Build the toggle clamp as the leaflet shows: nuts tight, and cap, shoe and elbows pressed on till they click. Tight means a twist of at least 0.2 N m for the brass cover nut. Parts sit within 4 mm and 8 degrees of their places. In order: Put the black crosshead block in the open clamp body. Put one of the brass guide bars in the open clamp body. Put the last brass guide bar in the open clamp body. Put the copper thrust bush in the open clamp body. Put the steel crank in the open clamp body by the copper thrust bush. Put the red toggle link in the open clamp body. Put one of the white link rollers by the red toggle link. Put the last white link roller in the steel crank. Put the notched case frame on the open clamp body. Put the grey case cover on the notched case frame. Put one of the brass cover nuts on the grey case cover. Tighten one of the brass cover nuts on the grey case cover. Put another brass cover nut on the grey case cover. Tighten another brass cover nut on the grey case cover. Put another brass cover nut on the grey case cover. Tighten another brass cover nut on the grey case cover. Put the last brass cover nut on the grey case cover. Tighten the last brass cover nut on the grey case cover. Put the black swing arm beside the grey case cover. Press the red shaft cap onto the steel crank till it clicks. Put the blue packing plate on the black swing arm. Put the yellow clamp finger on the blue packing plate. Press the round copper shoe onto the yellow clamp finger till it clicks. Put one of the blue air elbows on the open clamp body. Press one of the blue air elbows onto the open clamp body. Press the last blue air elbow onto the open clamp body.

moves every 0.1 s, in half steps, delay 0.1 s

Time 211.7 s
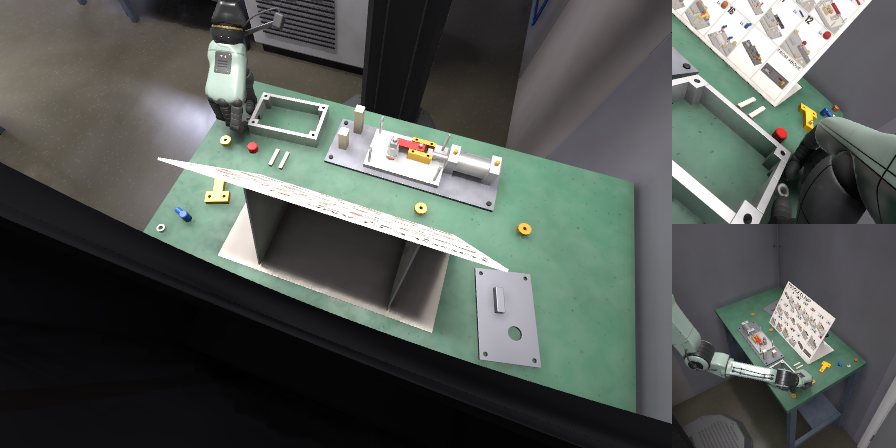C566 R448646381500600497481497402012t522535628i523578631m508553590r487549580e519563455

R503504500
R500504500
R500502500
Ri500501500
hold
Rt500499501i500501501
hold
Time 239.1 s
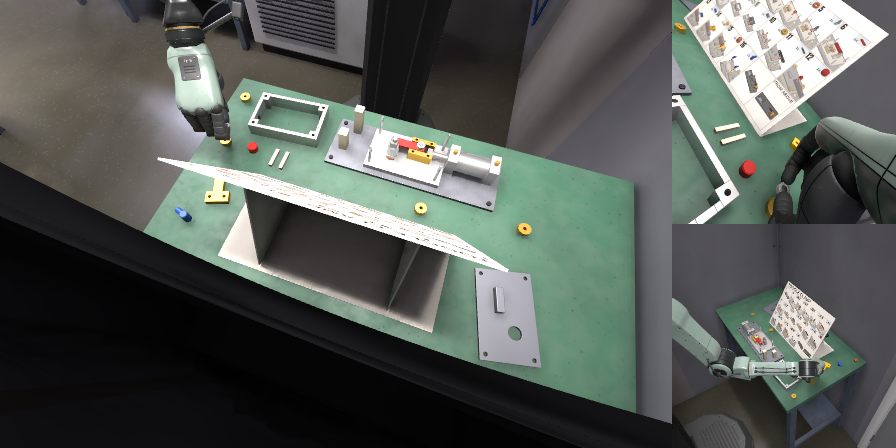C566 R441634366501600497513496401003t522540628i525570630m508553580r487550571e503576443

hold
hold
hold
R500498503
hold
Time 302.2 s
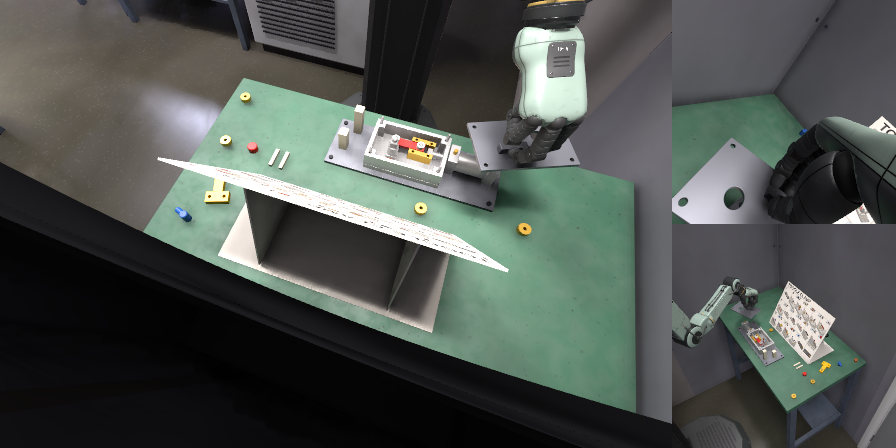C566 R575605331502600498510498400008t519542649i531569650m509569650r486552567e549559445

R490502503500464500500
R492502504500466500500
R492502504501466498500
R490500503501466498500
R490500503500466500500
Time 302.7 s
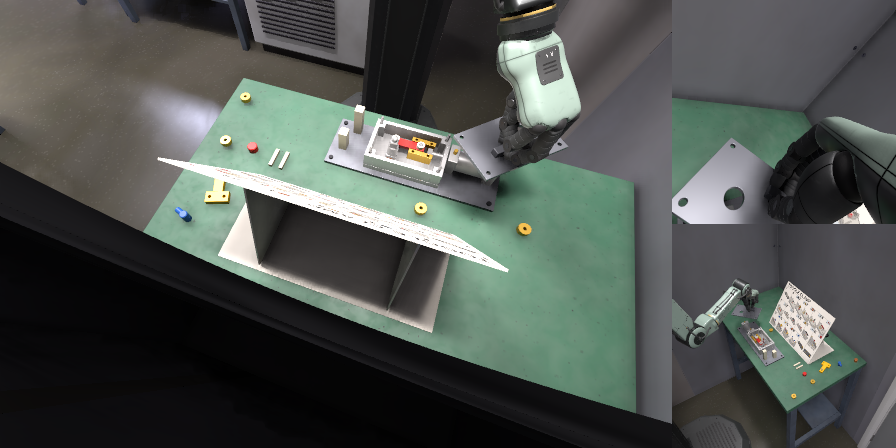C566 R572606332503600499543498410008t519542649i531569650m509569650r486552567e546559442

R491502506500464500500
R491502506501464498500
R490500503501466498500
R489502504500466500500
R488502506502466501500
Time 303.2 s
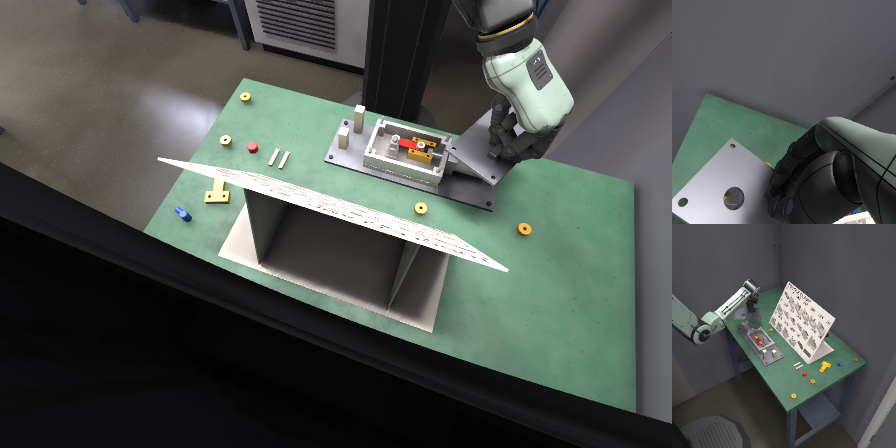C566 R569607334503600500571498429008t519542649i531569649m509569650r486552567e544557436

R487504508502466501500
R486504509502464501500
R483504512502464501500
R483504510502464501500
R482506511502466501500
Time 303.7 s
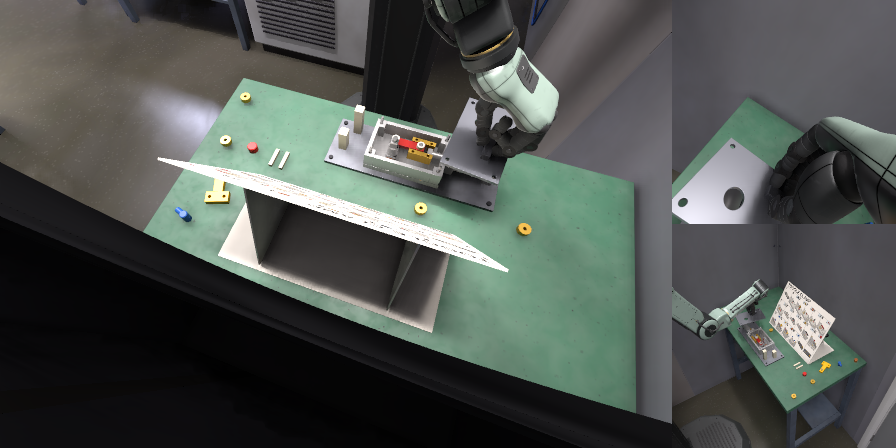C566 R565608336502600501590499457008t519542649i531569649m509569650r486552567e541553429

R483504510502466501500
R484504511502464501500
R483504510502466501500
R482506511502466501500
R483504512500466503500
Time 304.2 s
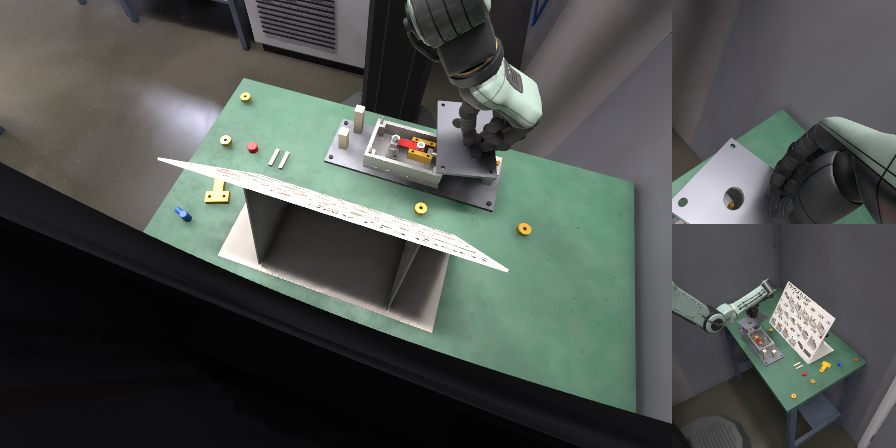C566 R560610338500600502600500490008t519542649i531569649m509569650r486552567e538549420

R483504512500464503500
R483504512503464502500
R482504511502466501500
R482506511500464503500
R482504511500464503500
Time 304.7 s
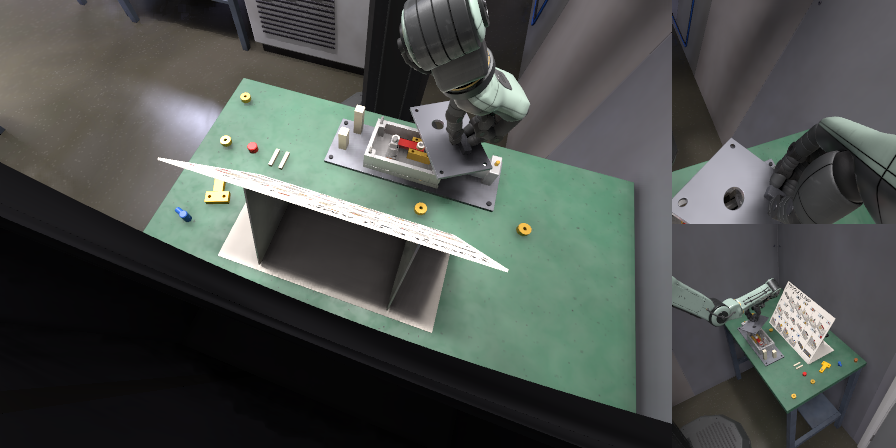C566 R555612341499600502597501524008t519542649i531569649m509569650r486552567e537544413

R482502511500466503500
R482504514500466503500
R482504514500466500500
R480504513500466500500
R482506514500466503500
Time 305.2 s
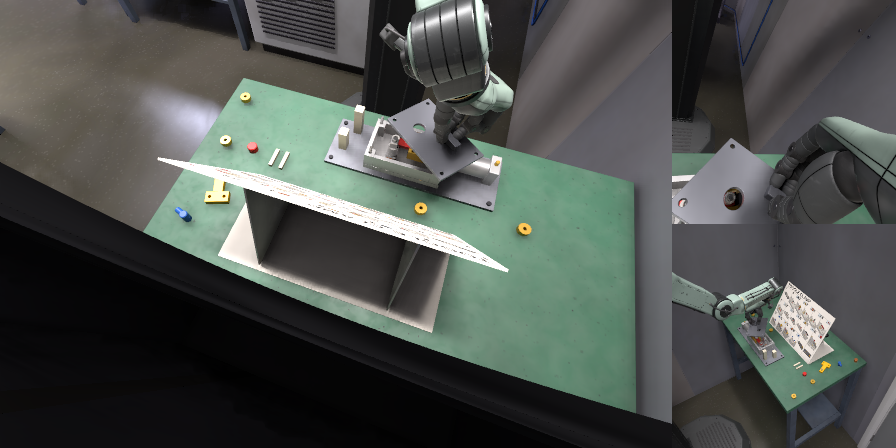C566 R549614345497600500583502555008t519542649i531569649m509569650r486552567e537540407

R488502509500480503500
R498498503
hold
hold
R491500506502484501500
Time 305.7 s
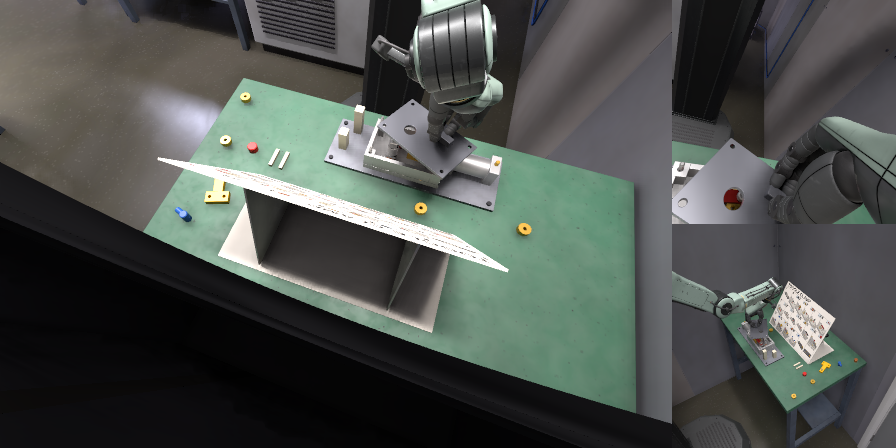C566 R547615346496600500574503568008t519542649i531569649m509569650r486552567e538538406

R483504510499470502500
R483506512499466502500
R484506515502466501500
R485504516503468500500
R488506516503470500500
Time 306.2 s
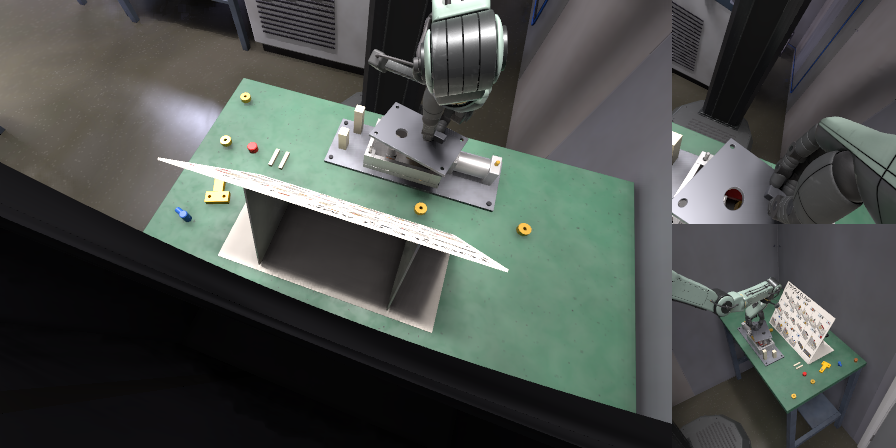C566 R543616349496600499555503584008t519542649i531569649m509569650r486552567e539537405

R492508514503474500500
R496510512503480500500
R497508510504486501500
R498506506504492501500
R500504503
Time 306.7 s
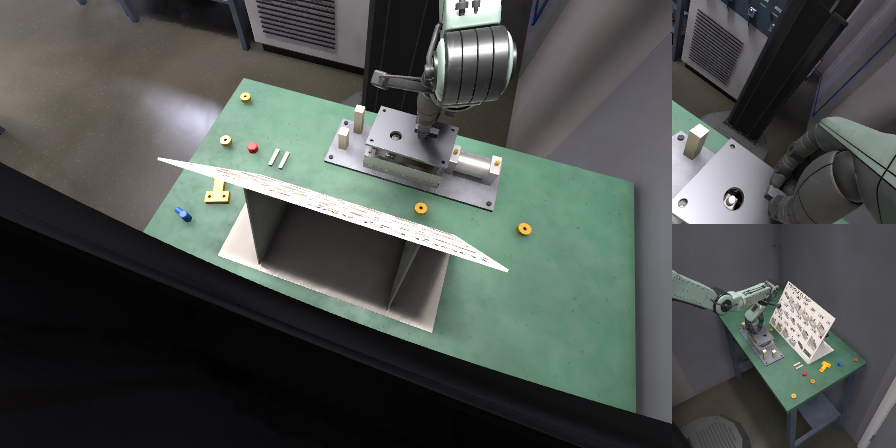C566 R541619352498600501535500594008t519542649i531569649m509569650r486552567e541537404

R499504502
R499502502500500500500
hold
hold
hold
hold
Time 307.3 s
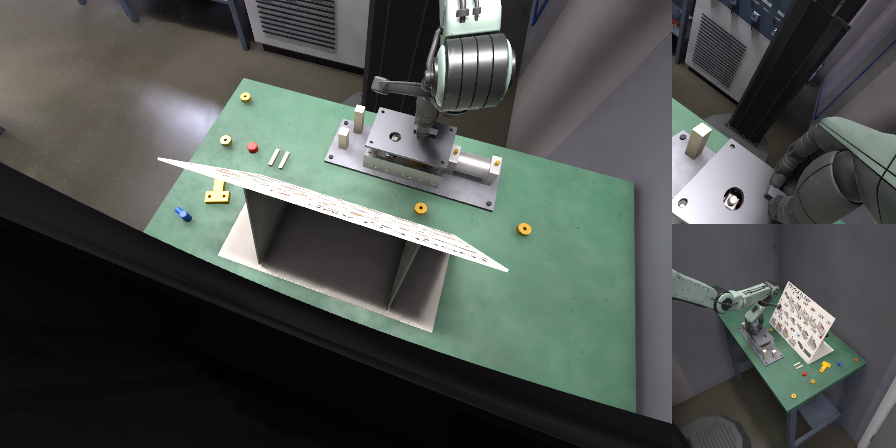C566 R541620353498600502533499594008t519542649i531569649m509569650r486552567e541536403

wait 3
R500500500
R500504500498500499500
R499504502
R500502503498500499500
R500500500
hold
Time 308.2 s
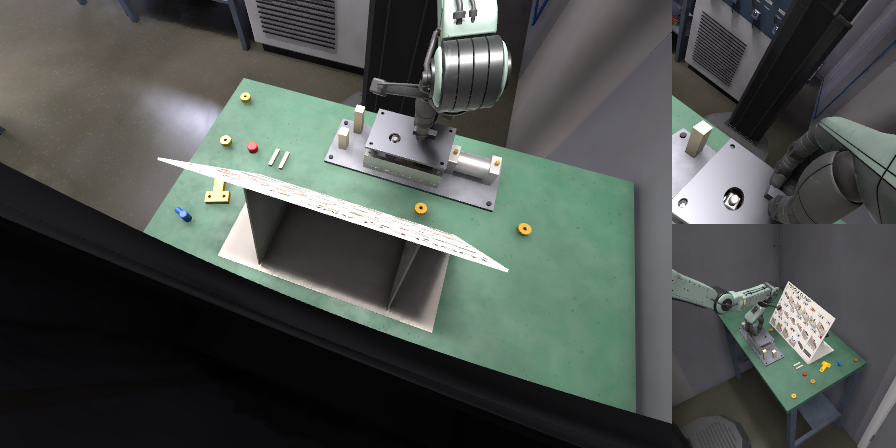C566 R541621353499600501533499594008t519542649i531569649m509569650r486552567e541536403

R500498500
hold
hold
hold
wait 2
R500500500500502500500
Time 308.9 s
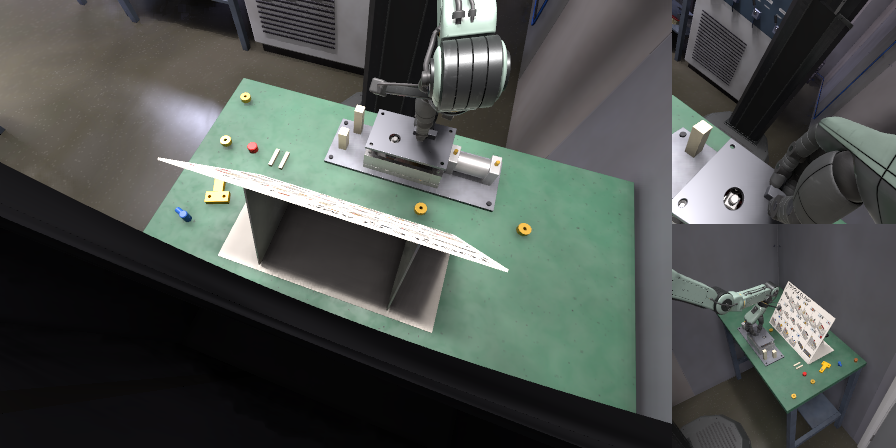C566 R541621353499600501533499594008t519542649i531569649m509569650r486552567e541536403

hold
R500500500
R501502498
hold
R500502500
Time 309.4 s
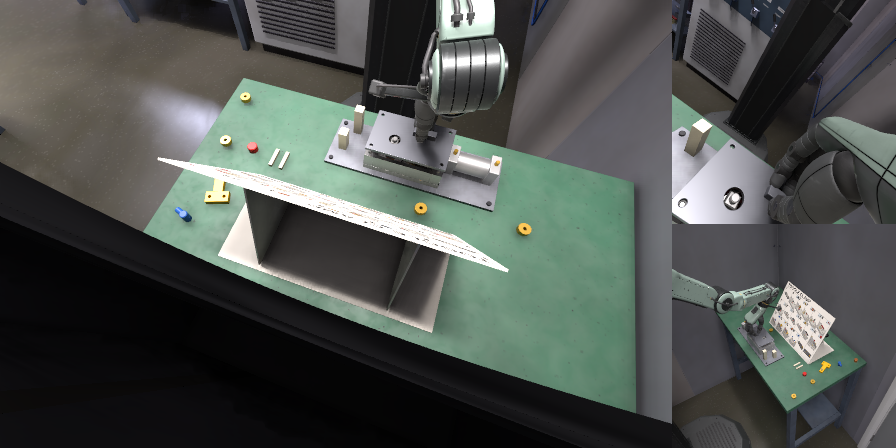C566 R541622353499600501534499594008t519542649i531569649m509569650r486552567e540536403

hold
R499502502
hold
hold
hold
R500502500
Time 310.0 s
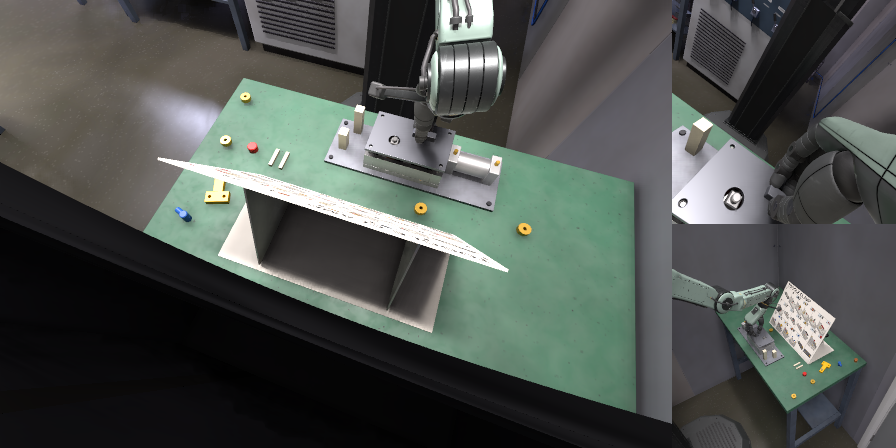C566 R541623353499600501534499594008t519542649i531569649m509569650r486552567e540535402

R500504500
R500504500
R501506498
R500506497
R500506500
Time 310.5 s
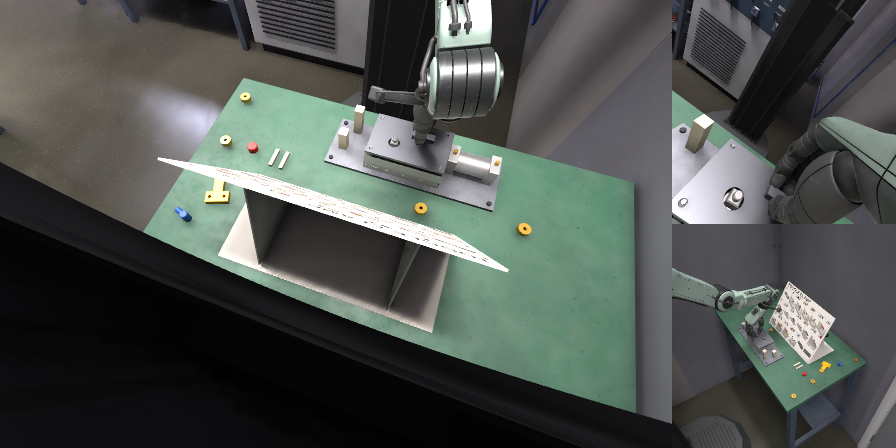C566 R541625353499600501534499594008t519542649i531569649m509569650r486552567e540534401

R500506500
R500506500
R500504500
R500502500
hold
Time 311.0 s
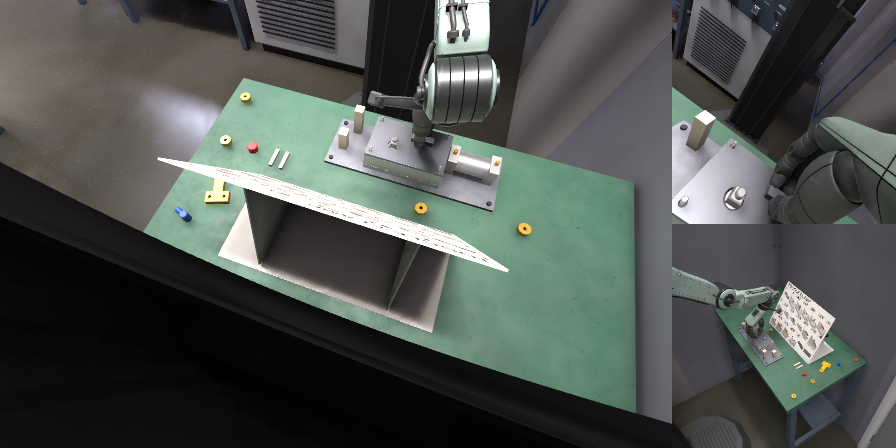C566 R541627353499600501534499594008t519542649i531569649m509569650r486552567e540532399

R500500500
hold
hold
Rt503526489m498486493
R500500500
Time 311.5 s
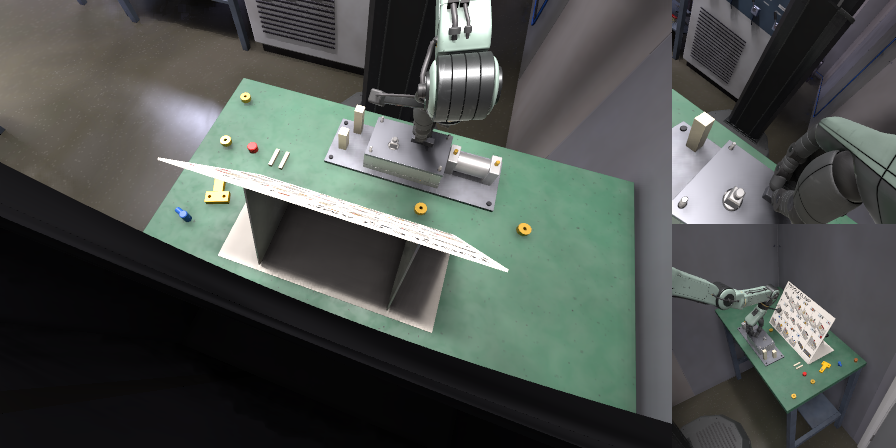C566 R541626352499600501534500594000t520552646i530564648m508567650r486552567e540532399

R500502500
hold
Rt503512494i498492497
hold
hold
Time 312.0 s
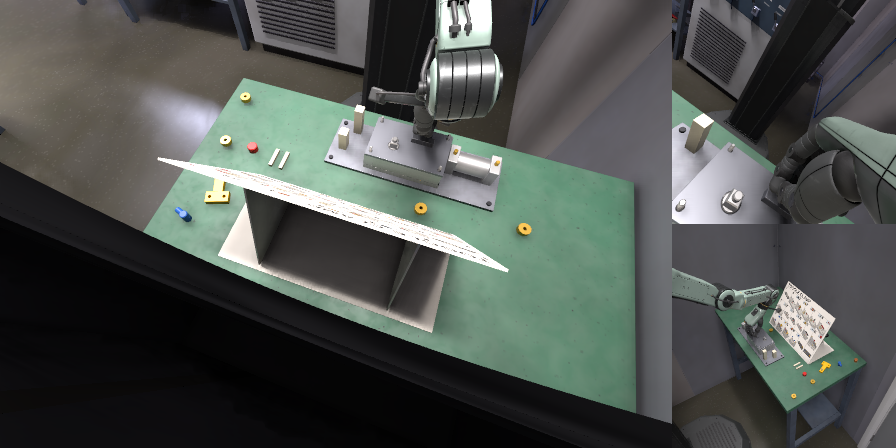C566 R541625353499600501534499594000t520562642i530562647m507564648r486552567e540533400

R500502497
R500500500
hold
R498498499500502500500t500484507i501507503m501504502r500498506
R498494496497504500500t500480507m501507502r500498509
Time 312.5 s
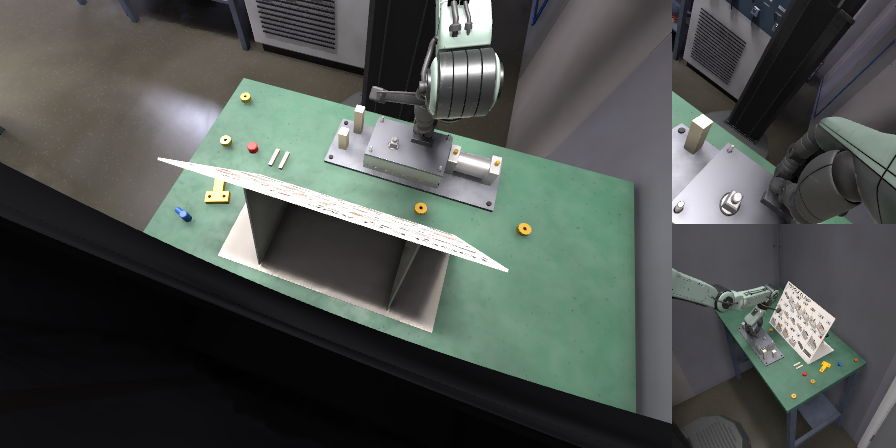C566 R542625354499600501534499594000t519563641i530561647m507562648r486552567e541535401

R499488494497510500500t500477506i501510502m501511502
R500484493497516500500t500481503i500509501m501510501r500499506
R500482490497520500500t500486501i500510500m501510500r500499504
R502484487498524499500t500490500i500509500m500508500
R502488481501530498500t500495500
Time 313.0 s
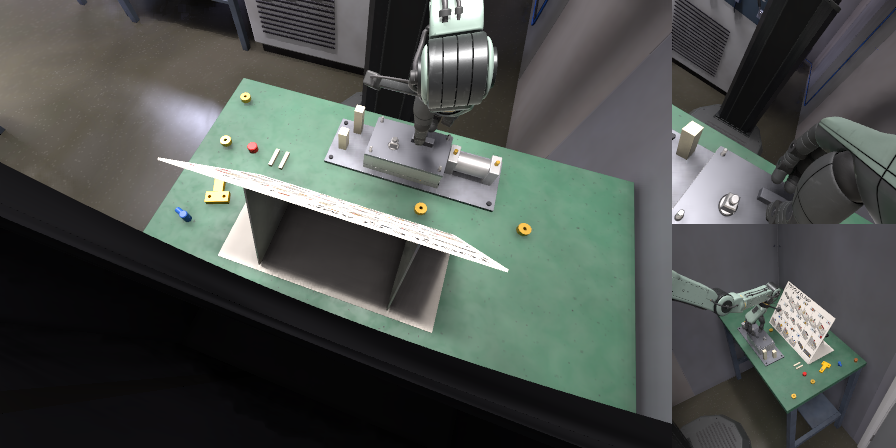C566 R541621351498600499547502588024t519534649i531577650m508577650r486549579e539537404

R500488477501532498500
R501488476501530498500m500501500
R502490477501530498500
R502490477500532500500
R501490476498532499500
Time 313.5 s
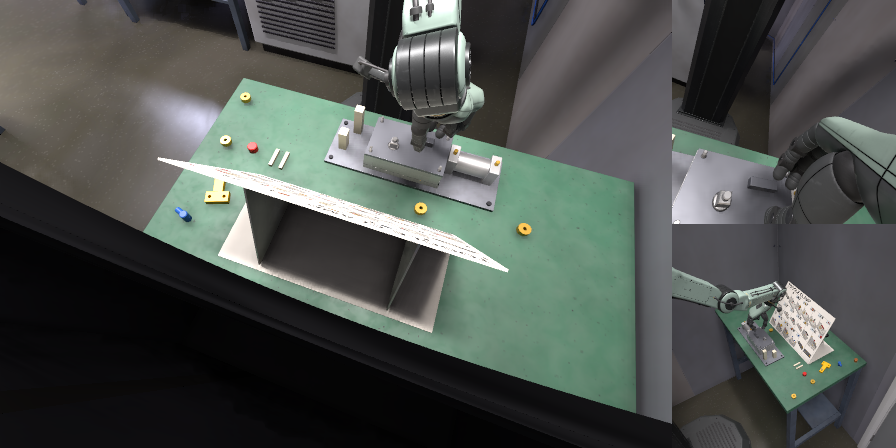C566 R542619346499600501569500573031t519531649i531581650m508581650r486548579e535533401

R500490473498530499500
R499490472500530500500
R498490469500530500500
R498490469498530499500
R499492472498530499500
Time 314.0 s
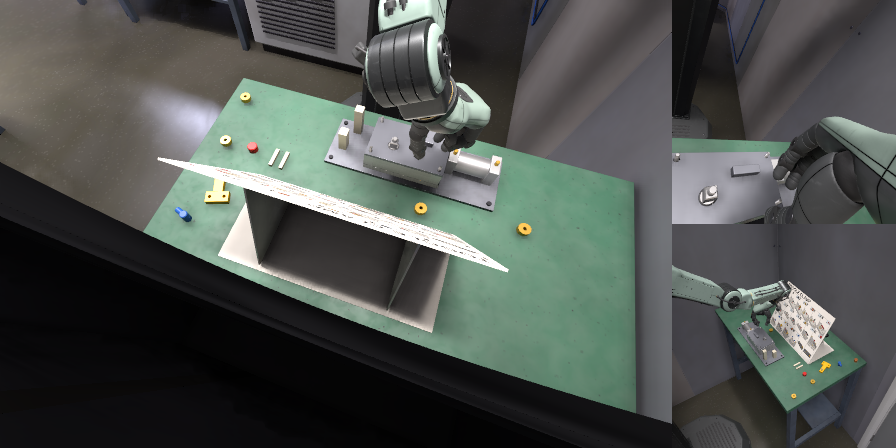C566 R542615338499600501589500546032t519531649i531581650m508581650r486548579e532531399

R499492472498530499500
R498492469498530499500
R500492467500532500500
R500492467500532500500
R498492469498530499500
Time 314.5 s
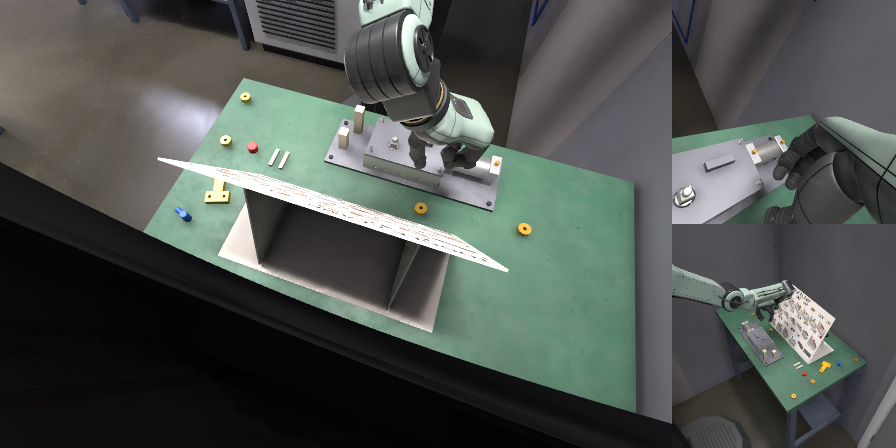C566 R542613329500600501598500518032t519531649i531581650m508581650r486548579e529530398

R499492472497528500500
R498492473499526502500
R498494479500520500500
R499496484498514499500
hold
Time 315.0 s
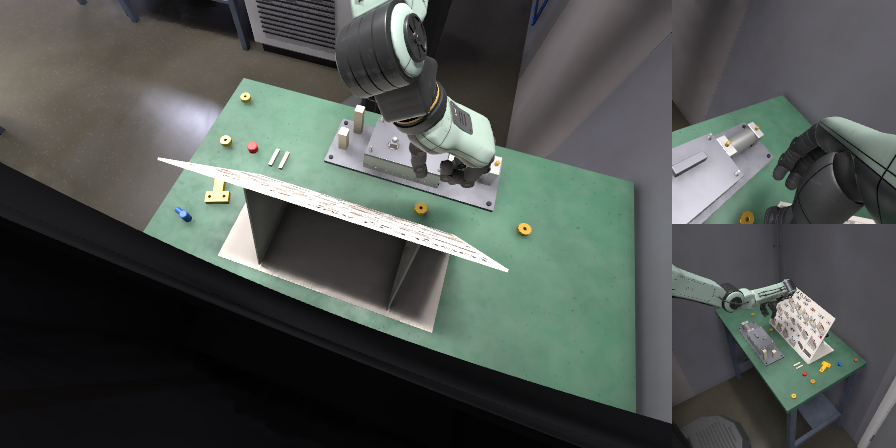C566 R541611323500600501600500495032t519531649i531581650m508581650r486548579e528530399

R500500500500502500500
hold
hold
R500500500
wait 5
R500506500
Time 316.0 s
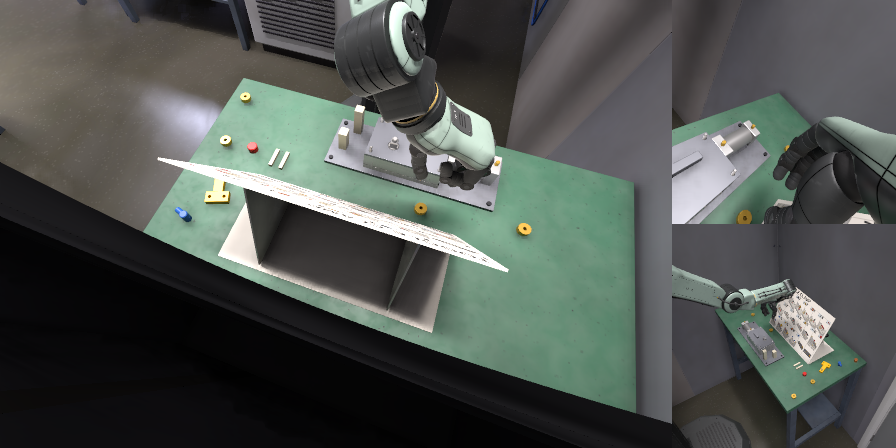C566 R541611322500600501600500492032t519531649i531581650m508581650r486548579e528531399

R500518500e502518501
R500532500e500538503
R500546500e500544500
R501554498e499538494
R500550500e500540497
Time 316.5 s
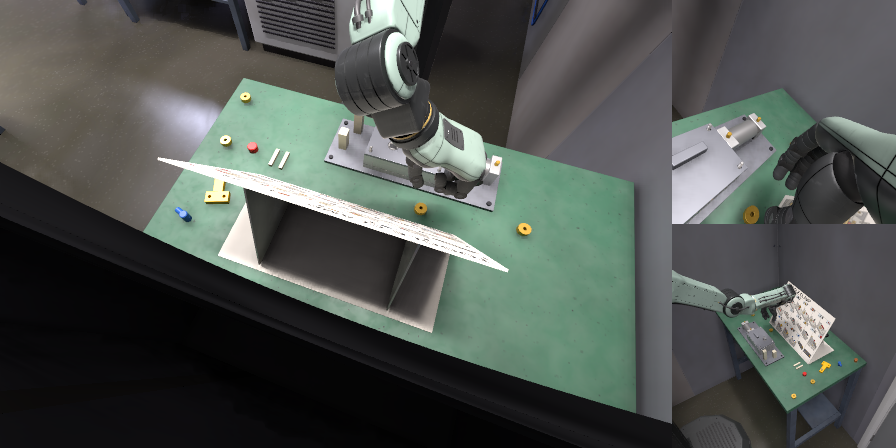C566 R541620322500600501600500492032t519531649i531581650m508581650r486548579e528537399

R500540500e500542503
R498536499e500542503
R500542500e500542500
R500542500e500544500
R500534500e501548506
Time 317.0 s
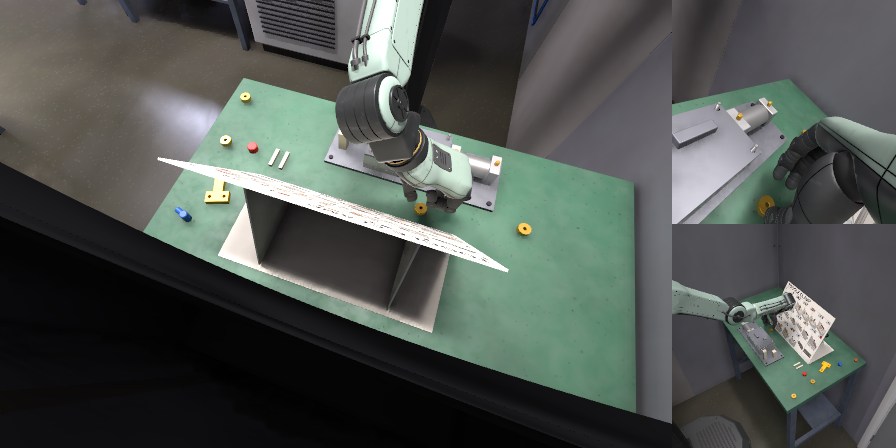C566 R541631322500600501600500492032t519531649i531581650m508581650r486548579e528548399

R500520500e502540507
hold
hold
hold
hold
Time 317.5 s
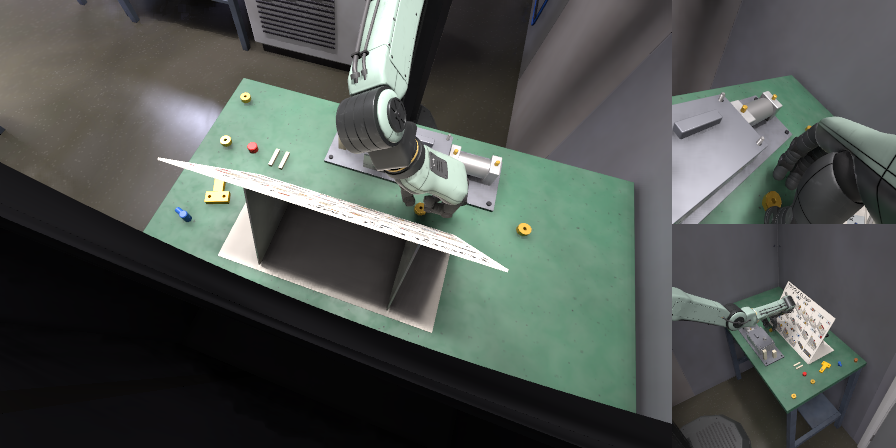C566 R541636322500600501600500492032t519531649i531581650m508581650r486548579e528556399

hold
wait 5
R500502500
R498504499
R498508499500500497500
R498510499
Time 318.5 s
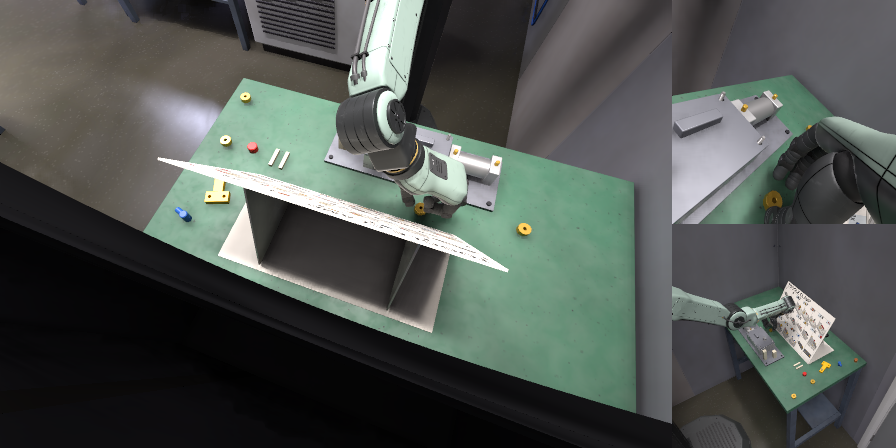C566 R541636322500600501600500492032t519531649i531581650m508581650r486548579e528555399

R498512496500500497500
R500514497500500497500
R500514500
R500512500
R500508500
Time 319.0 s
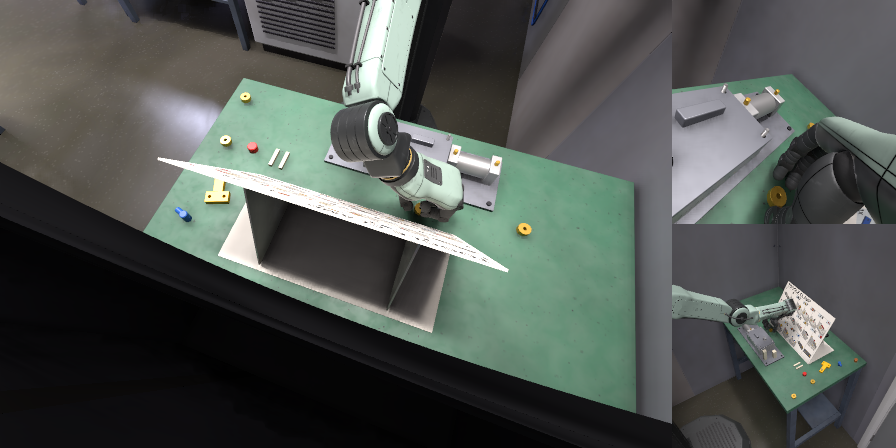C566 R541640321503600501600497492032t519531649i531581650m508581650r486548579e527551396

R500504500
hold
hold
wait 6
Rt500503500i500497500m500497500
Rt500505500i500495500m500495500
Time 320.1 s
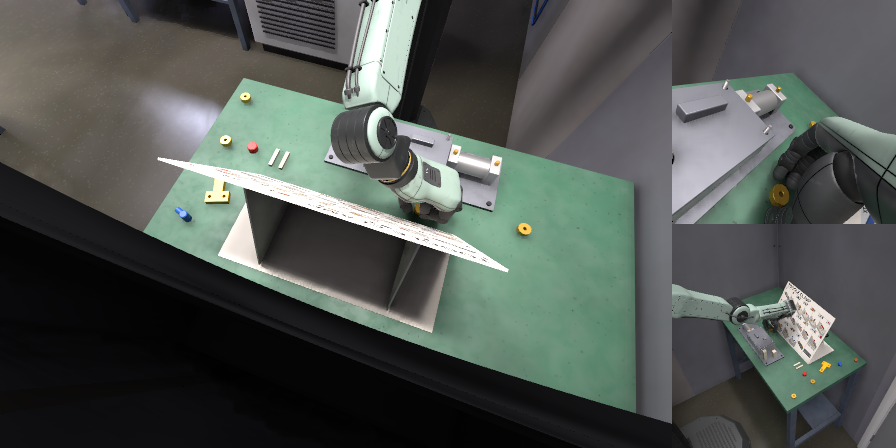C566 R541641321503600500600497492032t519531649i531581650m508581650r486548579e527550395

Rt500505500m500495500
Rt500504500i500495500m500495500
Rt500504500i500495500m500495500
Rt500504500i500495500m500495500
Rt500500499i500499500m500499500
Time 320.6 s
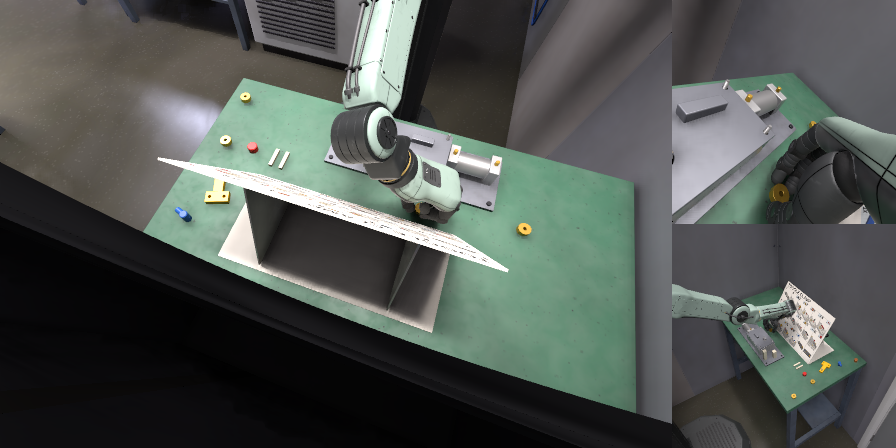C566 R541641321503600501600497492020t519537649i531575650m508575650r486548579e527550395

Rt501507498i499497499m500497498r500500499
Rt501515496i499494498m500494497r500500496
Rt502521494i498491497m500491496
Rr500500496
Ri498490497m499490496r500500497
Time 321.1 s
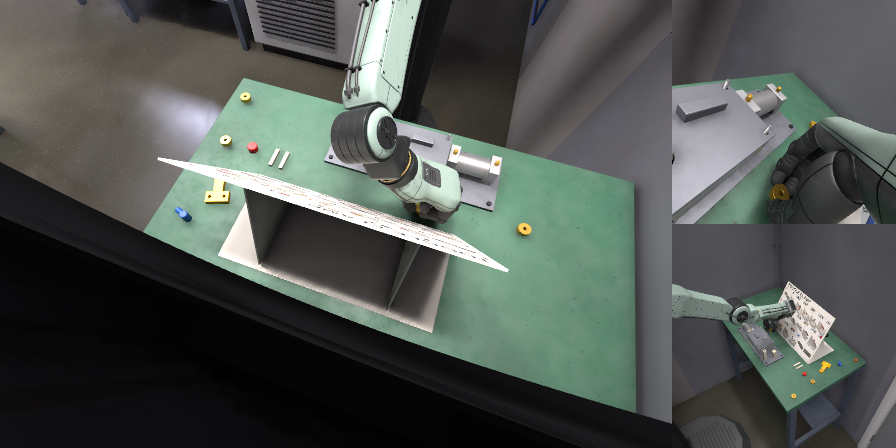C566 R541641321503600501600497492015t520540648i531573650m508573650r486549576e527550395

Rr500500497
Rr500501497
hold
Rt501519494r500501497
hold
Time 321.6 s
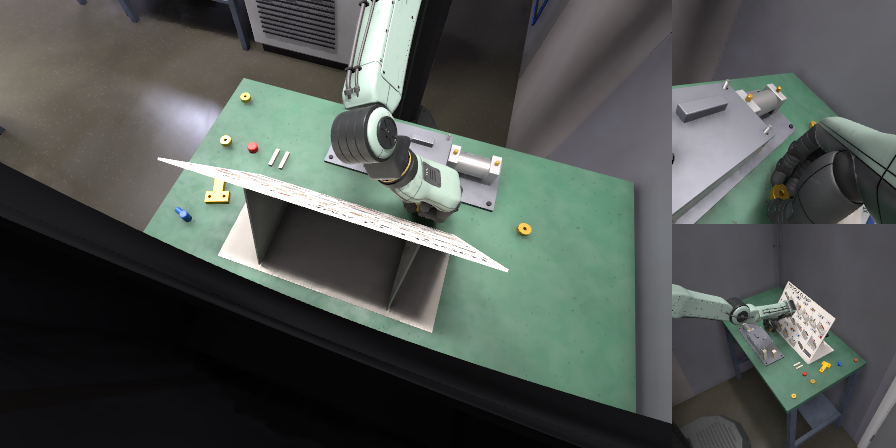C566 R541641321503600501600497492014t520540648i531573650m507572649r486549571e527550395

Rr500501497
hold
R500500500
R500498500e498494499
R500486500e498484499
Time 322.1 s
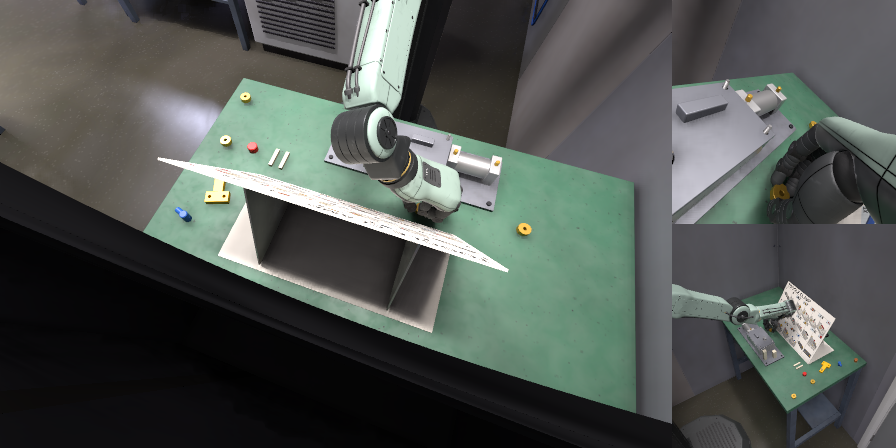C566 R541641321503600501600497492014t520540648i531573650m507572649r486551568e527550395

R500472500e500472500
R500468500e500468500
R500476503e500474500
Re500488500
hold
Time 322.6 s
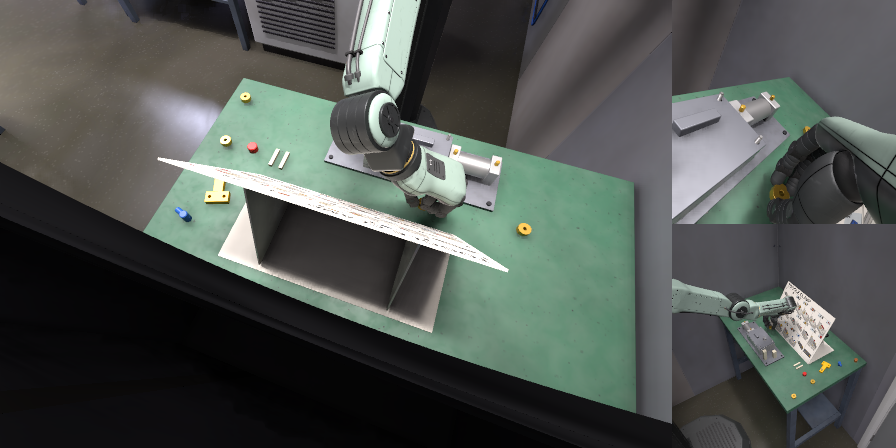C566 R541635321503600500600497492014t520540648i531573650m507572649r486551568e527543394

hold
hold
hold
R502494501500496500500t500519494r500501499
R502488504500492500500
